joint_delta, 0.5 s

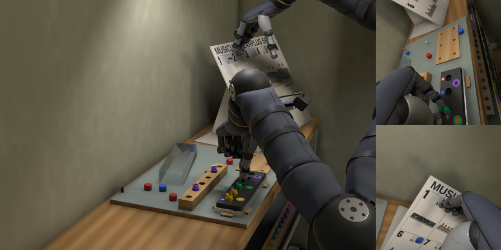R joints 106 9 -75 86 -112 99 -107, 550 46 259, 0 0 -100, 100 0 0, 96, tips 15 -12 123, 21 106 124, 4 106 125, -13 107 122, -28 104 102. L joints -18 60 35 133 87 -83 -16, 357 331 56, 0 0 -100, -72 69 0, 0, tips 15 -35 125, 16 -56 126, 7 -44 64, -10 -42 58, -21 -41 53. Torso joints 580. Camera -274 1198 446, 65 -71 -27, -74 -68 3

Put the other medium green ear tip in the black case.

L492490495501489505492501t501491497i501509497m500500500r500500500l500500501
